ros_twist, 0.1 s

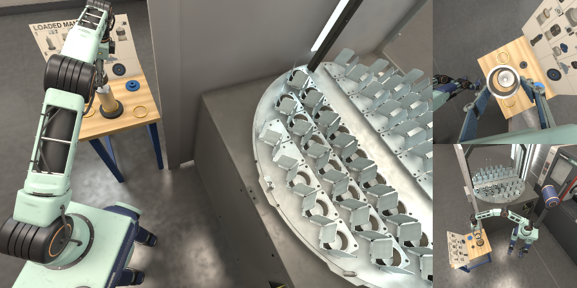R 230 -612 260, 25 10 -96, 42 -91 1, 77. Base. Camera -304 -13 1032, -1 -48 -88, -96 -23 14

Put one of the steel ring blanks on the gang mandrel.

twist: {linear: {x: -0.005, y: -0.003, z: -0.127}, angular: {x: 0.00, y: 0.00, z: 0.00}}
gripper: {position: 0.066}
cmd_vel: {linear: {x: 0.000, y: 0.000}, angular: {z: 0.00}}
